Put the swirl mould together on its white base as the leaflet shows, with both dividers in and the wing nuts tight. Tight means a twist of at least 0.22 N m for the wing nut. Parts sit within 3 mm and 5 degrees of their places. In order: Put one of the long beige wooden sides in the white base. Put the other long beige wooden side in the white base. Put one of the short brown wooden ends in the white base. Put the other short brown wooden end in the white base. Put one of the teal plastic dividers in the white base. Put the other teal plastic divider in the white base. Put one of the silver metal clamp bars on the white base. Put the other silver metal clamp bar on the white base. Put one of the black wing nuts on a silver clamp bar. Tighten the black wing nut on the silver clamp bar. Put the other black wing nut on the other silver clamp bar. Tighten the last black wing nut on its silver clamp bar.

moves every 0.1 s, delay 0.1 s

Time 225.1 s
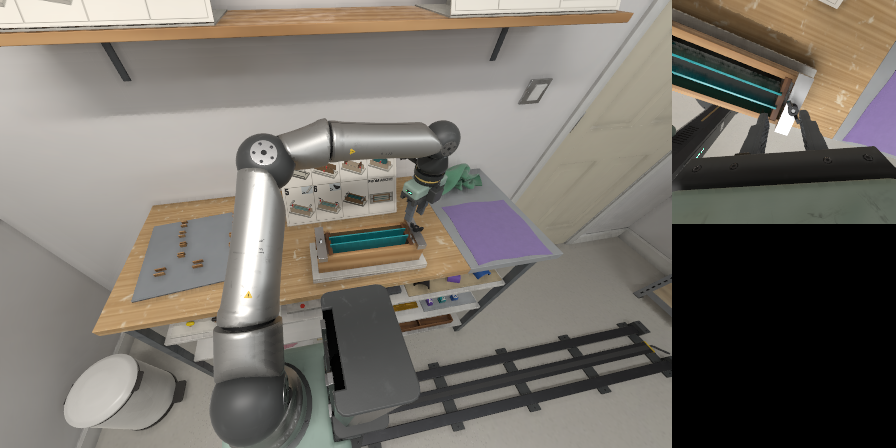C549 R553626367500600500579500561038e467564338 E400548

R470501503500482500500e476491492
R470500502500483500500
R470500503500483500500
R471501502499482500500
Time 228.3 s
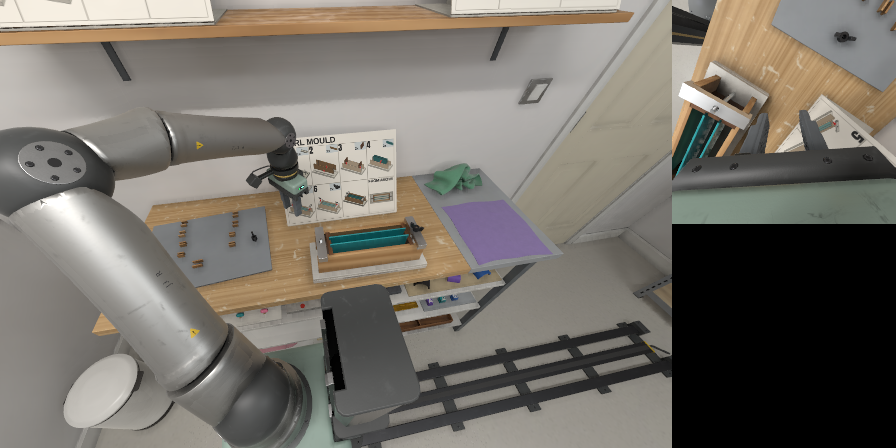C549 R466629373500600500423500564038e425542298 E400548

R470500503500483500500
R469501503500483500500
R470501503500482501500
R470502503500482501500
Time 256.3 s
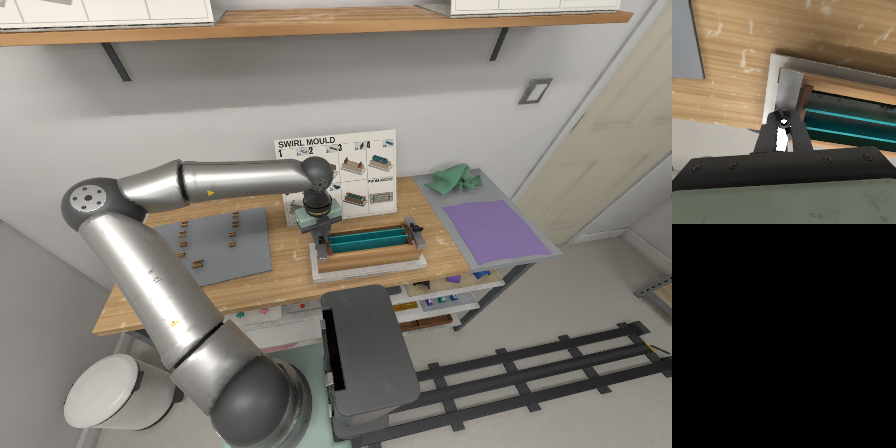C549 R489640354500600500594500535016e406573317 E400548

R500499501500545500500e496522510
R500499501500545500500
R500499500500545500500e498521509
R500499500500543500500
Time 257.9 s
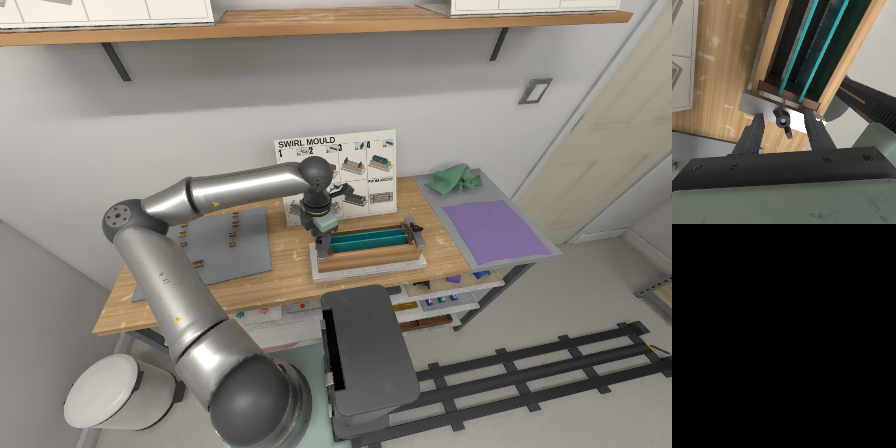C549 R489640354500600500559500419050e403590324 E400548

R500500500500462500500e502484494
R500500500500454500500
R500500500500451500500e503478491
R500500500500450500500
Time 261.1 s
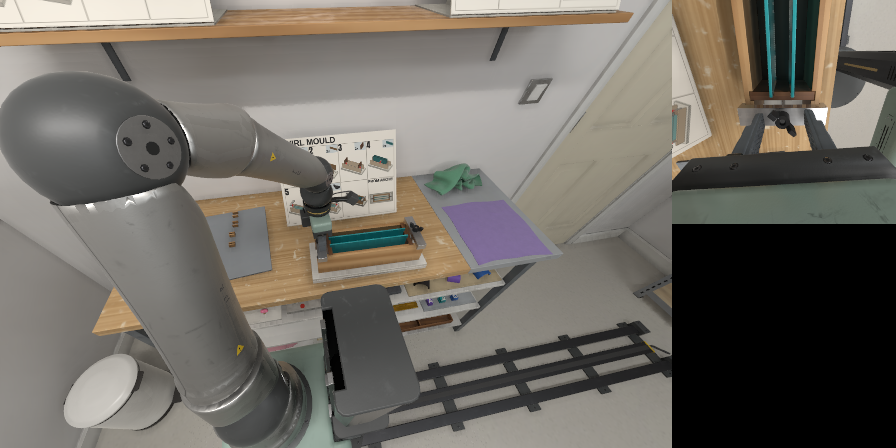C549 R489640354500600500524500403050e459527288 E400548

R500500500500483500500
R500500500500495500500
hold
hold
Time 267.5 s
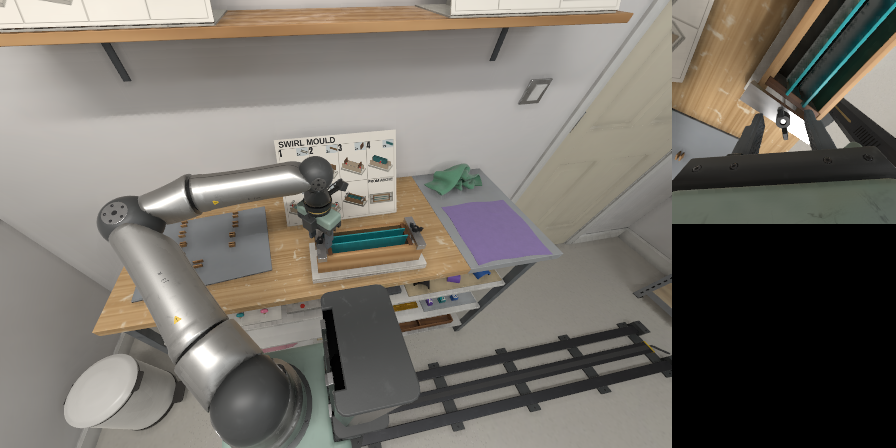C549 R489640354500600500584500445050e404586323 E400548

R500499500500450500500e503477490
R500500500500450500500
R500501500500450500500e506477489
R500500500500450500500
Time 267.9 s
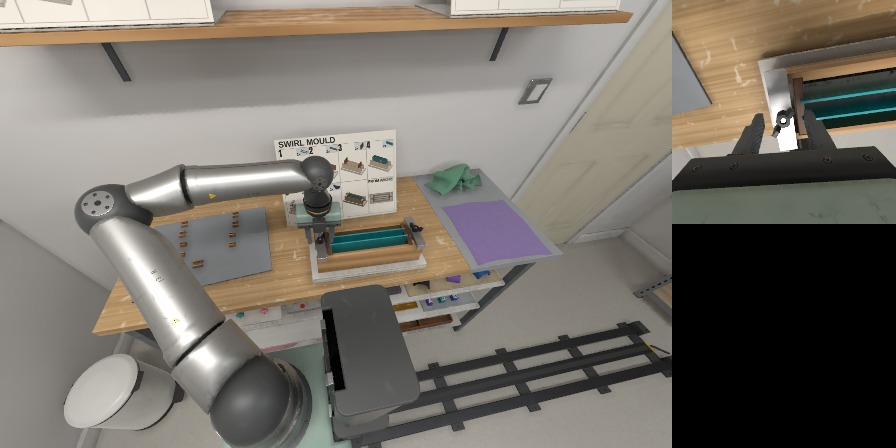C549 R489640354500600500598500519050e406575318 E400548

R500499500500450500500e508475488
R500500500500450500500
R500500500500450500500e511475487
R500500500500450500500
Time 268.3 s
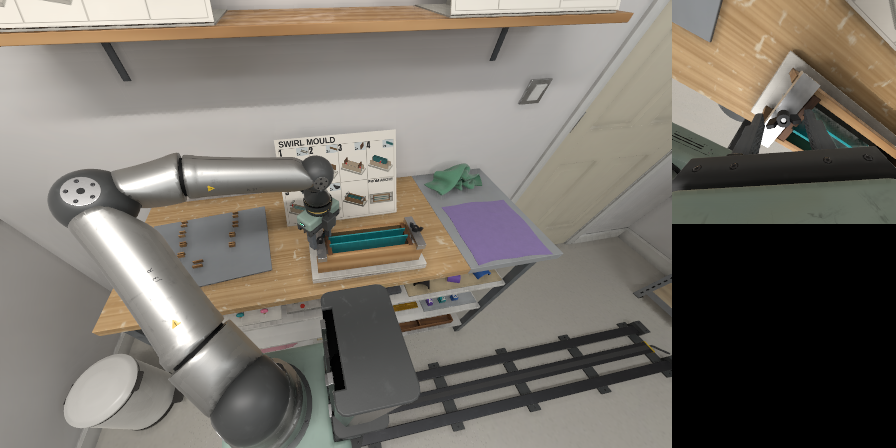C549 R489640354500600500564500577050e410564313 E400548

R500500500500450500500e514475486
R500499500501450500500
R500499501500450500500e518475486
R500500500500450500500
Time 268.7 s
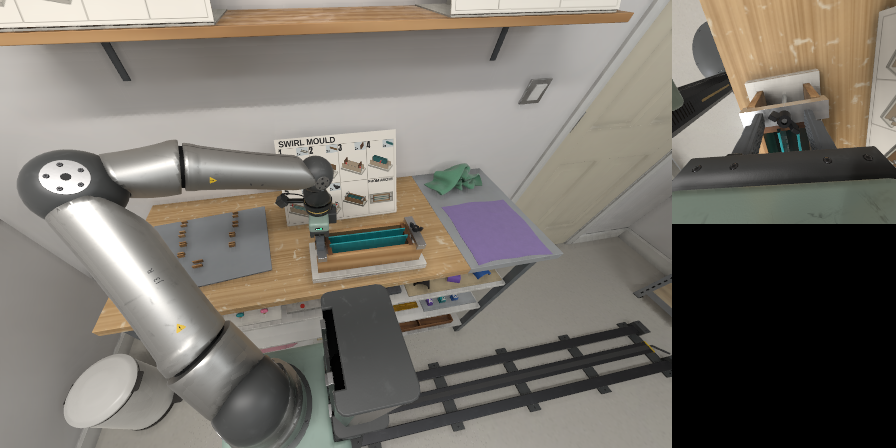C549 R488640354500600500482500598050e417552307 E400548

R500500500500450500500e522477486
R500500500500450500500
R499500501500450500500
R500500500500451500500e525481486
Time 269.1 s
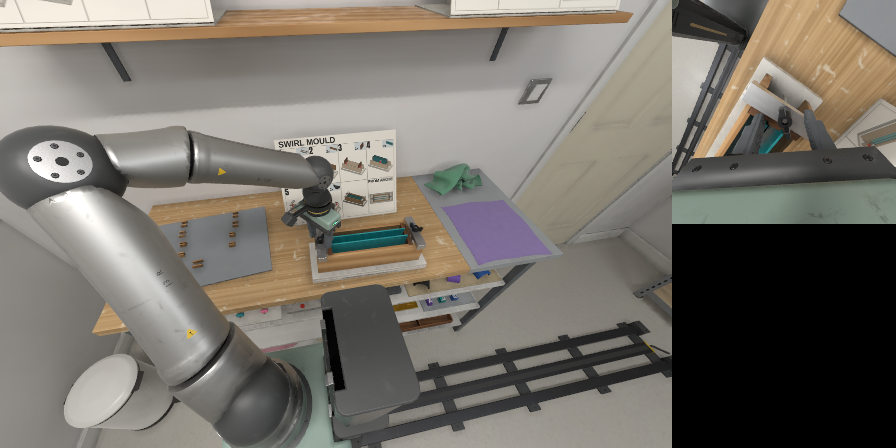C549 R488640354500600500418500557050e427542301 E400548

R500499499500451500500
R500500500500450500500
R500500500501450500500e525487489
R500500500500450500500
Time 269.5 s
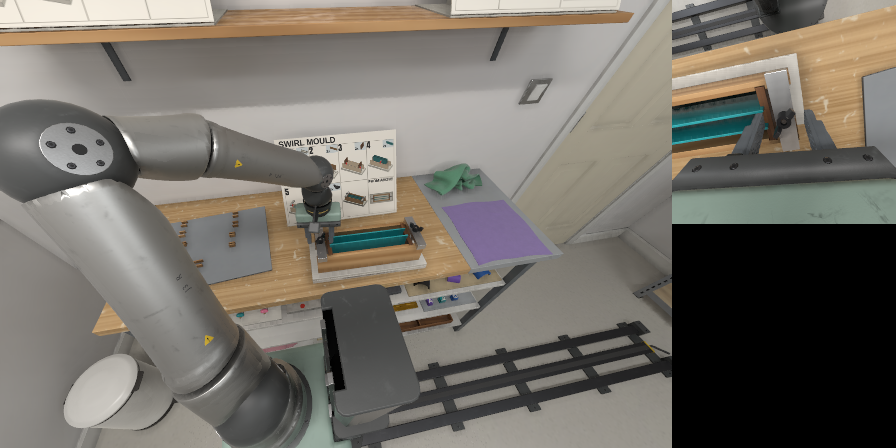C549 R489640354500600500401500483050e440534295 E400548

R500500500500450500500
R501499500500451500500
R500499500500450500500
R499500500500450500500e514496494
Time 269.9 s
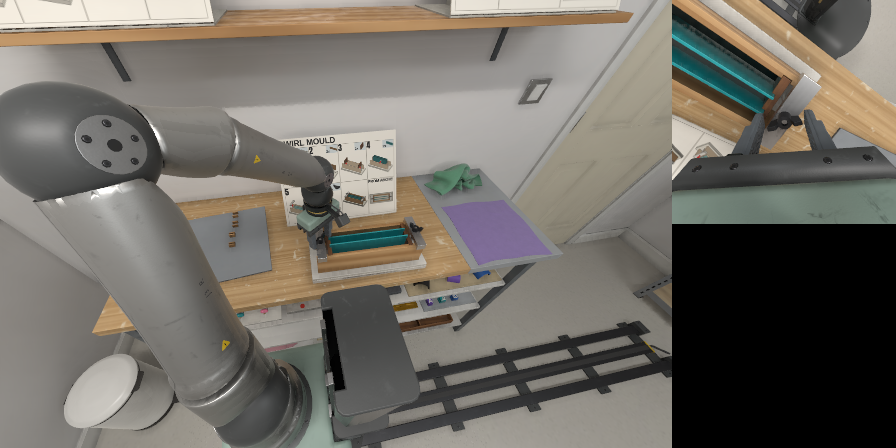C549 R489640354499600500441500419050e450530291 E400548

R500500500501450500500
R500500500501450500500
R500500500500452500500
R500500500500459500500
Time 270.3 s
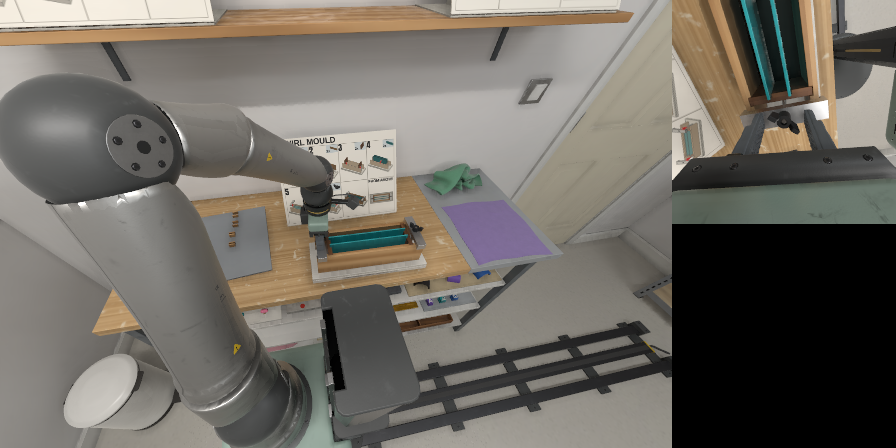C549 R489640354499600500505500400050e457528288 E400548

R500500500500469500500
R500500500500483500500
R500500500500494500500
R500500500
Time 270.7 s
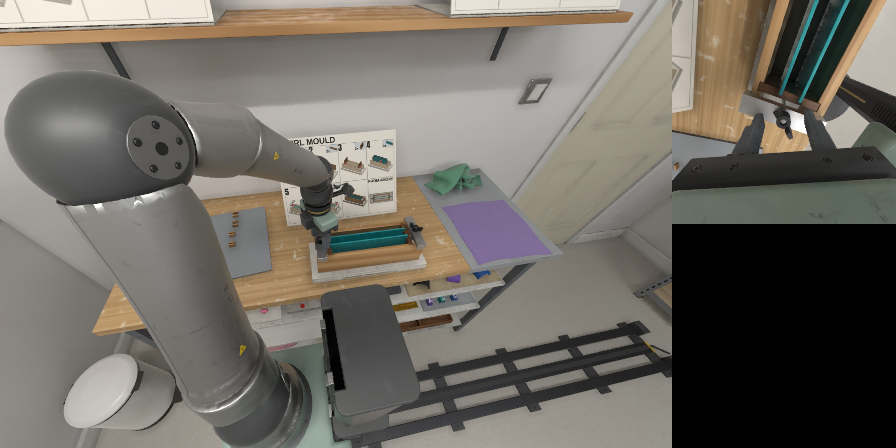C549 R489640354500600500558500418050e460527288 E400548

hold
R500500500500501500460
R500500500500501500460
R500500500500500500465
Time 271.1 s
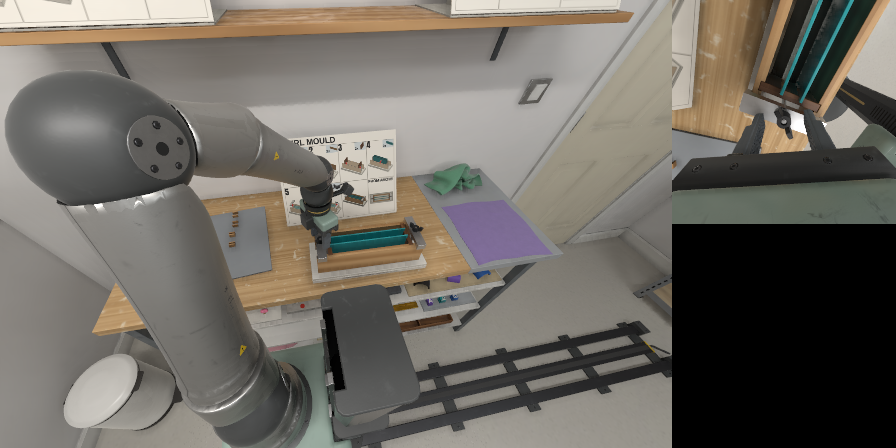C549 R489640354500600500559500420035e460527288 E400548

hold
R500500500500502500500
R500500500500511500500
R500500500500521500500
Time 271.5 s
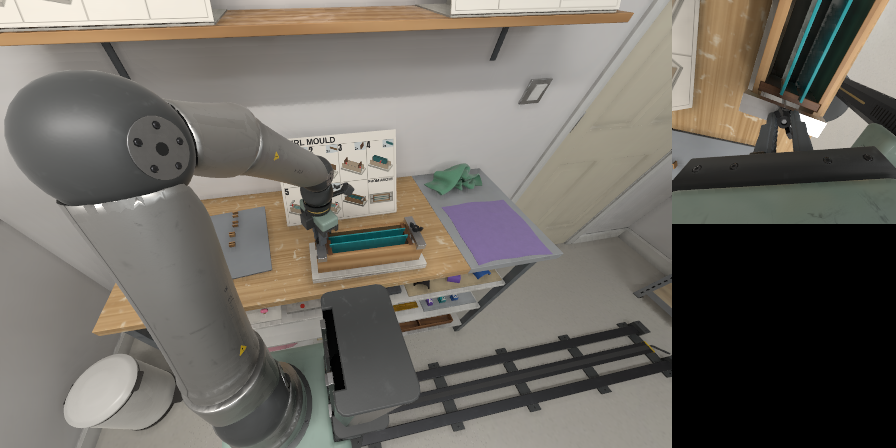C549 R489640354499600500558500419016e460527288 E400548

R500500500500531500500
R500500500500539500500e489502503
R500500500500542500500
R500500500500542500500
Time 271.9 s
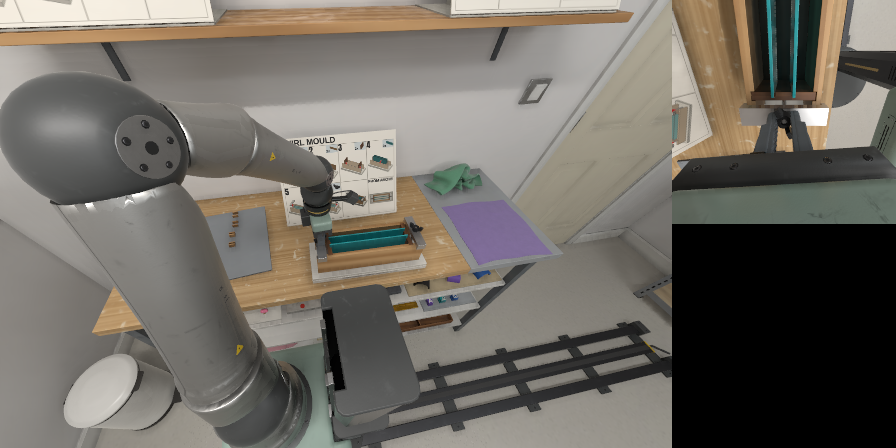C549 R489640354499600500517500401016e457528288 E400548

R500500500500541500500
R500500500500541500500
R500500500500542500500e484505507
R500500500500542500500
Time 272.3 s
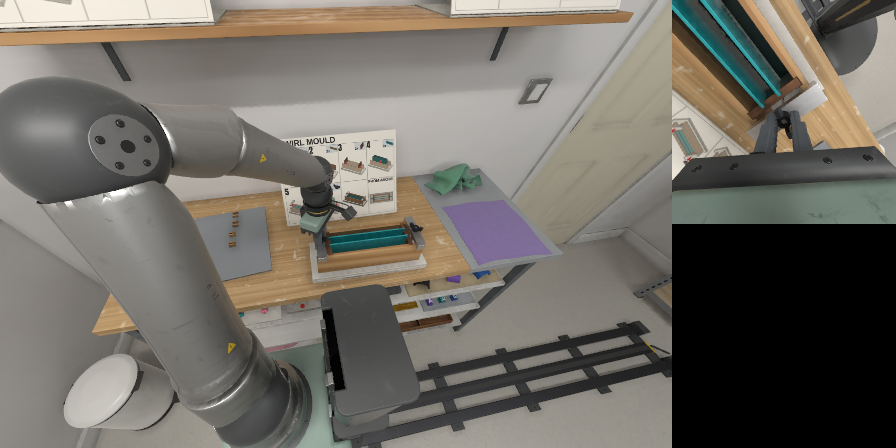C549 R489640354500600501454500411016e452529290 E400548

R500500500499542500500
R500500500499541500500
R500500500500541500500e478510509
R500500500500542500500
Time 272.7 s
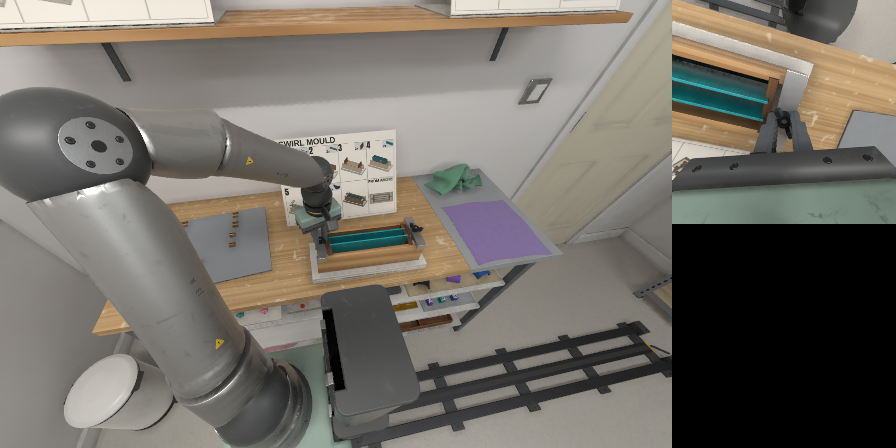C549 R489640354500600500410500457016e444532293 E400548

R500500500500542500500
R500500500500542500500
R500500500500541500500e476516512
R500500500499541500500
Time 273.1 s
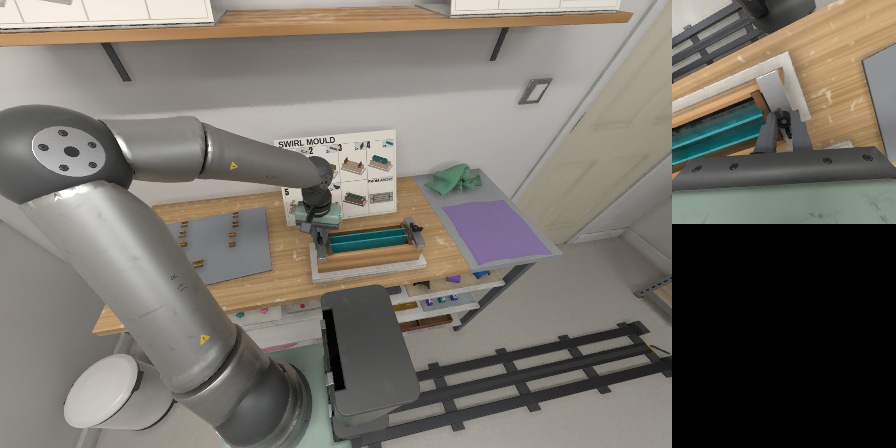C549 R488640354500600501402500521016e434537297 E400548

R500500500499541500500
R500500500500542500500e478519512
R500500500500542500500
R500500500500540500500
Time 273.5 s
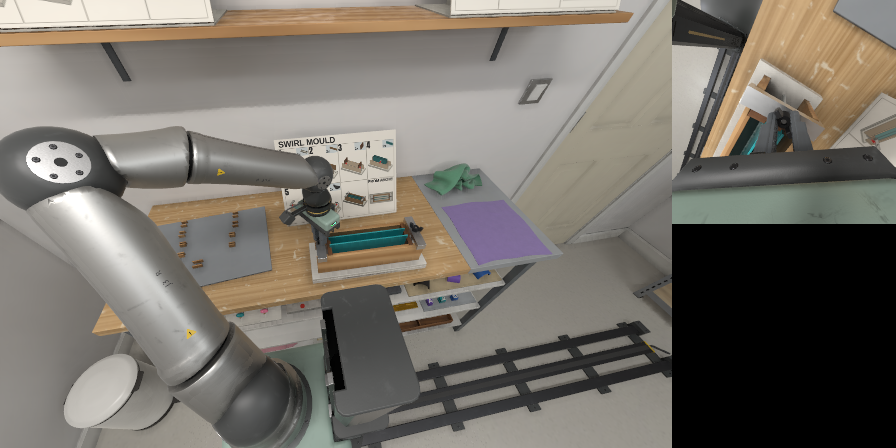C549 R488640354500600500428500570016e424545302 E400548

R500500500500534500500e484518511
R500500500500526500500
R500500500500515500500
hold
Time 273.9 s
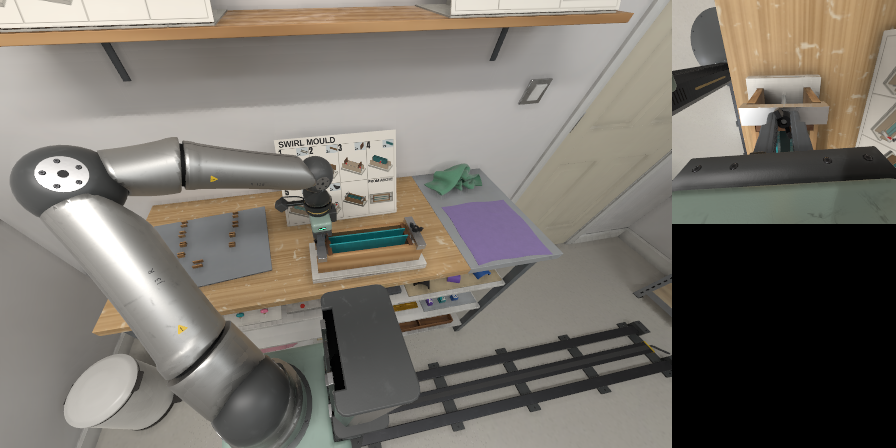C549 R488640354500600500481500598016e417552307 E400548

hold
R500500500500504500500
R500500500500508500500
R500500500500511500500
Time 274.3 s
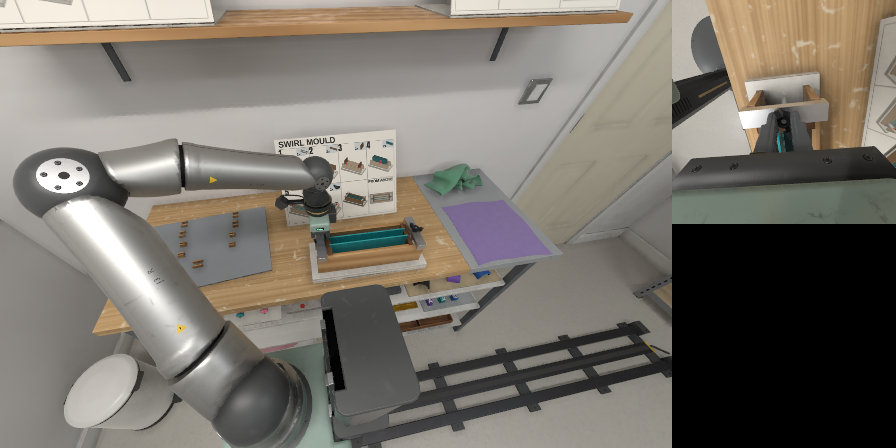C549 R488640354500600500486500599016e416553307 E400548

R500499499500513500500
R500499499500512500500
R501499500500509500500
R501499500500505500500
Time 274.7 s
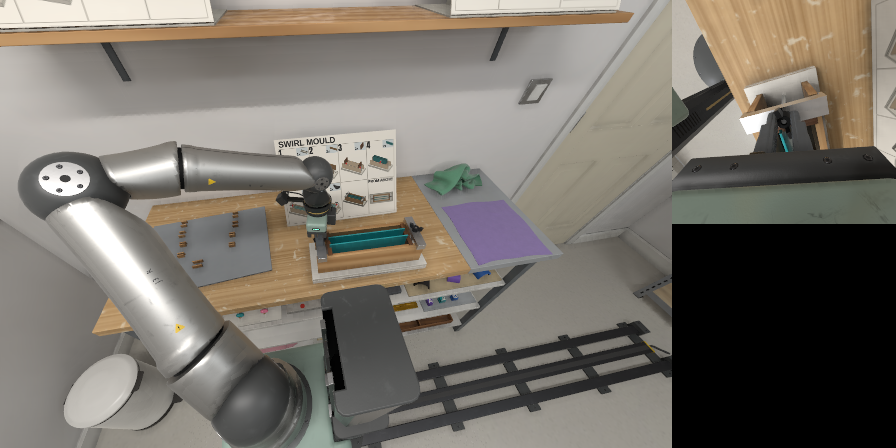C549 R488640354500600500505500600016e415555308 E400548

hold
hold
R501499500500505500500e496506503
R501499500500509500500
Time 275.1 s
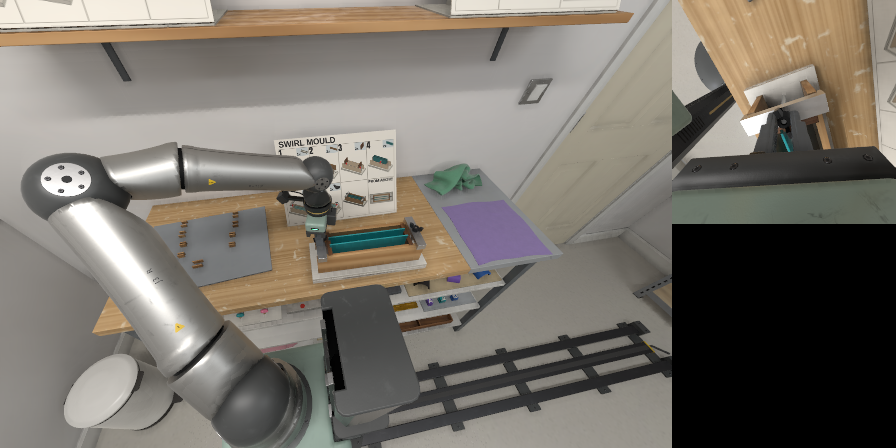C549 R488640354500600500509500600016e415556309 E400548

R501499500500511499500
R501499500500513500500
R501499500500513500500
R500499500500510500500
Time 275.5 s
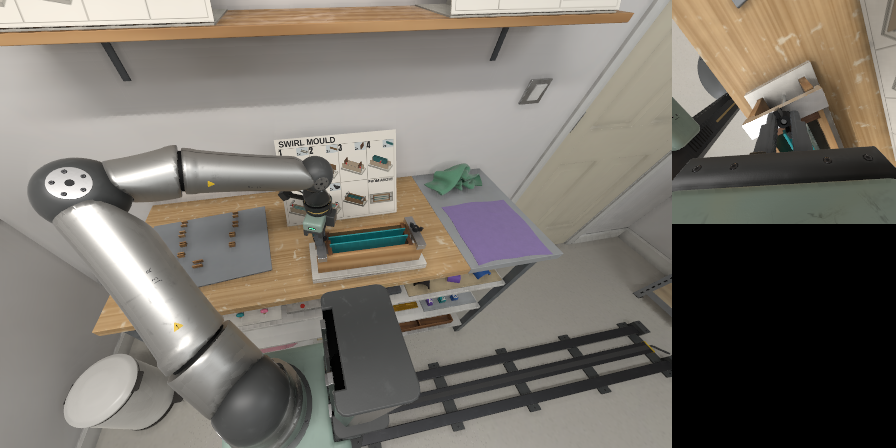C549 R488640354500600500522500598016e413559310 E400548

R500499499500506499500
hold
hold
R500499499500505500500
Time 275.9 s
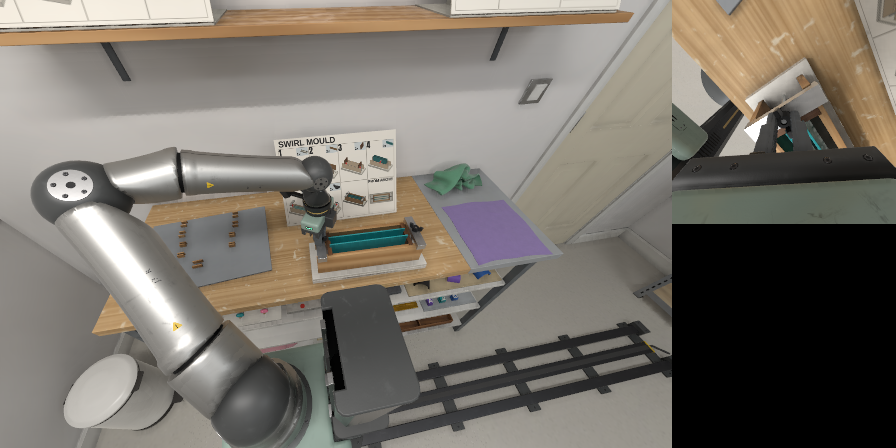C549 R488640354500600500533500594016e412560311 E400548

R500500499500510500500
R500500499500511500500
R500500499500510500500
R500500499500507500500
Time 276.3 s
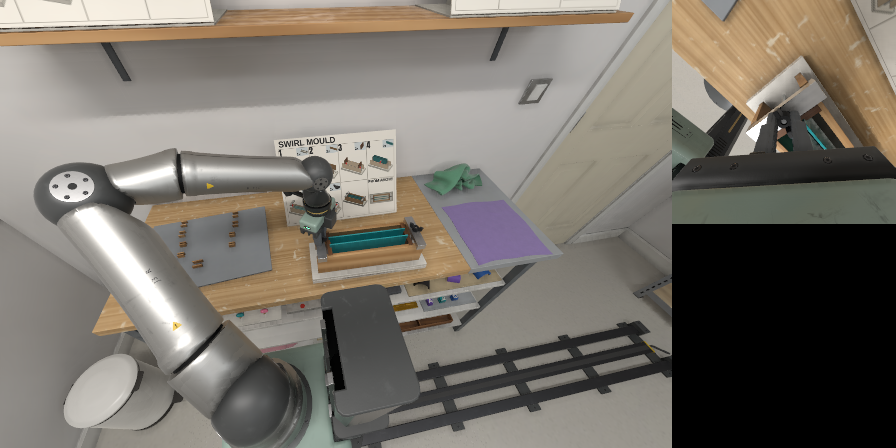C549 R488640354500600500541500591016e411561311 E400548

hold
hold
R500500499500501500534
hold
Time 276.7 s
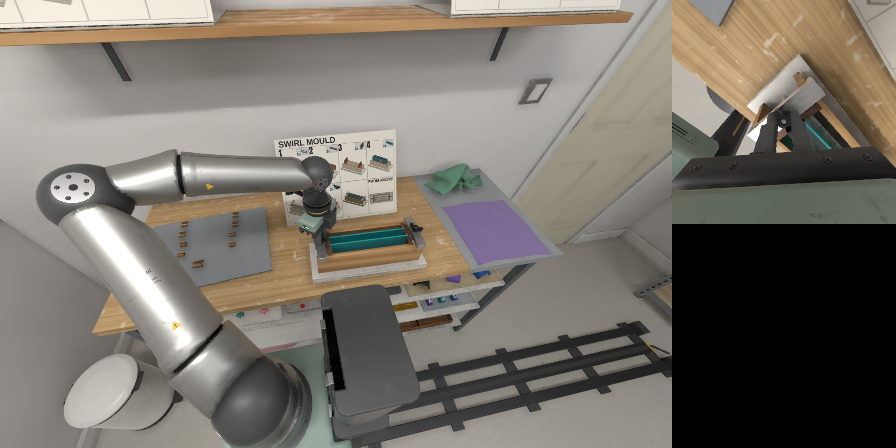C549 R488640354500600500547500588016e411562312 E400548

R500500500
hold
R500499500
R500497500
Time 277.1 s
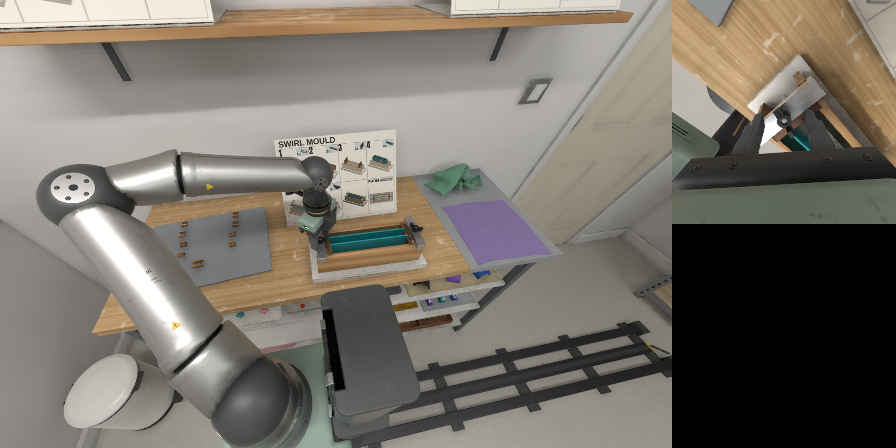C549 R488640354500600500548500588050e411562312 E400548

R500493501e499501500
R500487500
R500482500499500500503
R499475500
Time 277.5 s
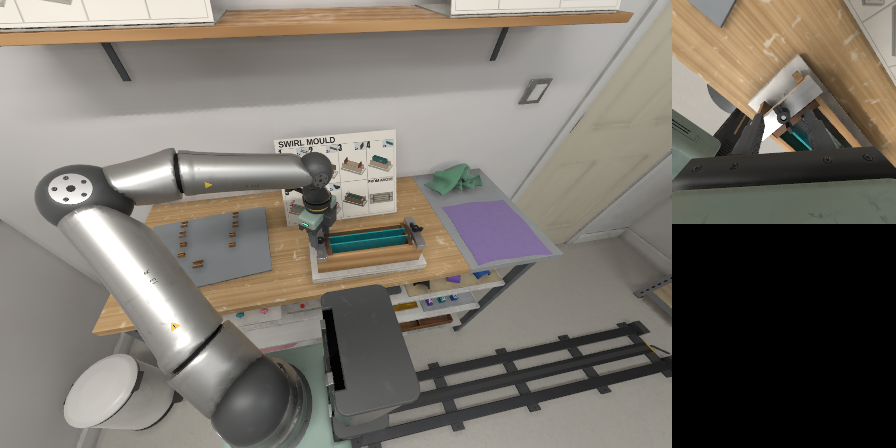C549 R488637354500600500548500588050e410562311 E400548

R496470499500500500512
R486470495e491495483
R476472493500500500518e483499477
R468475491e480501472
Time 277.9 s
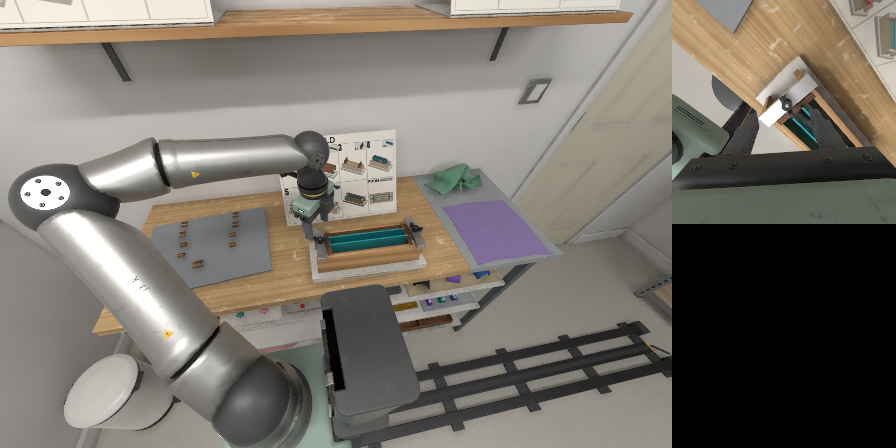C549 R487626354500600500548500588065e409559306 E400548

R466479489500500500515e479503471
R468483489e481504473
R472486490499500501509e485504477
R477488492e489504482
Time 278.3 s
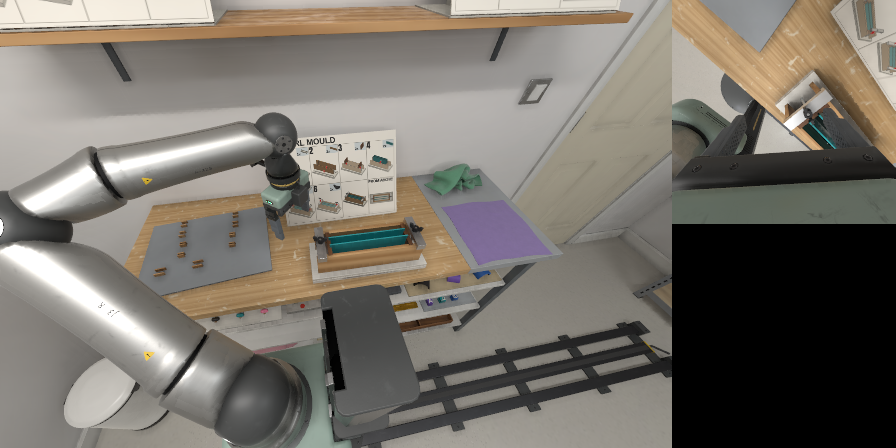C549 R473616349501600500548499588098e400560293 E400548

R482490495500500500503
R488493497
R492496498
R496498499
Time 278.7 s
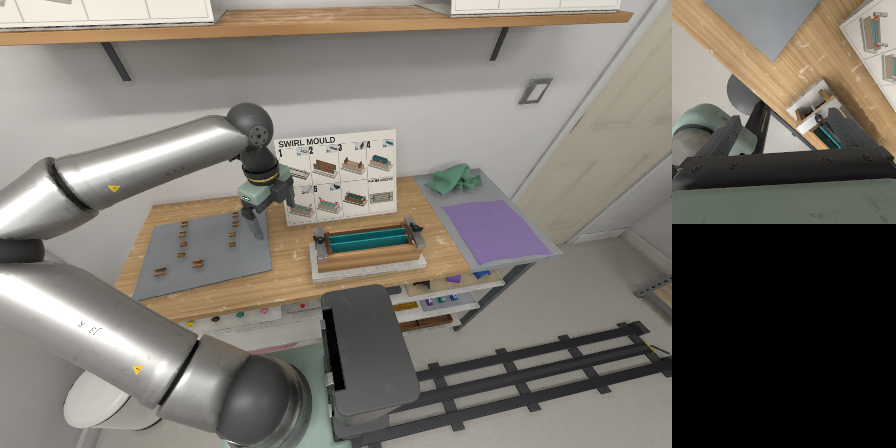C549 R463610346501600500548499588110e396561286 E400548

hold
hold
hold
hold
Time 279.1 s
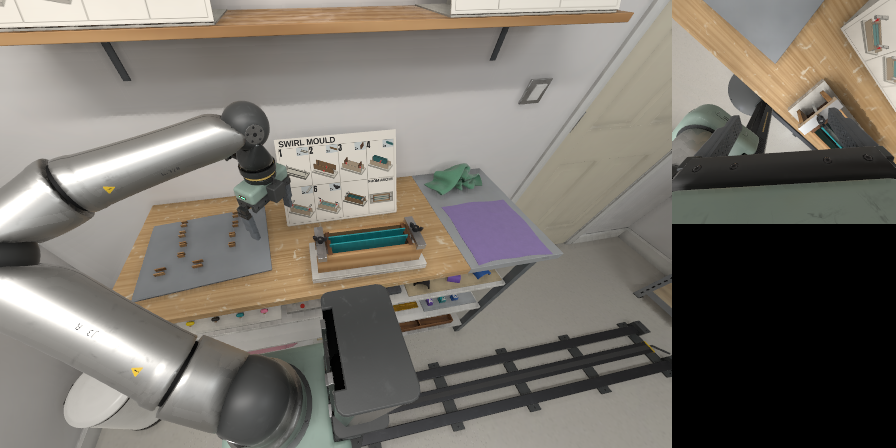C549 R462610346500600500548500588110e395561285 E400548

hold
hold
hold
hold
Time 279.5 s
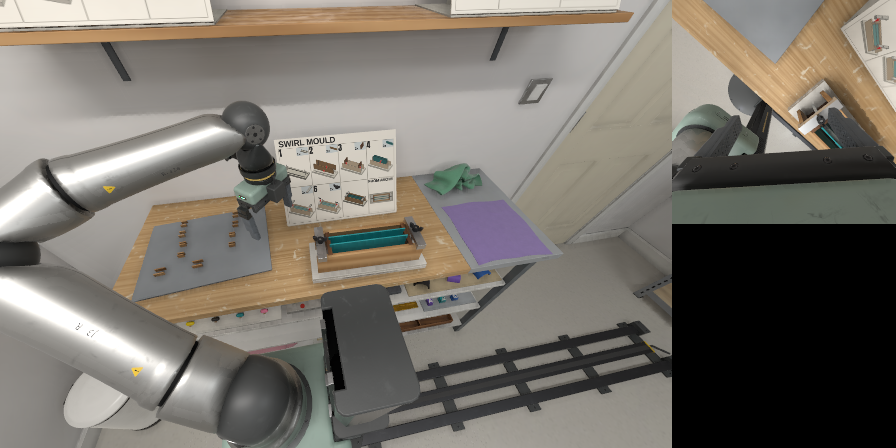C549 R462610346500600500548500588110e395561285 E400548

hold
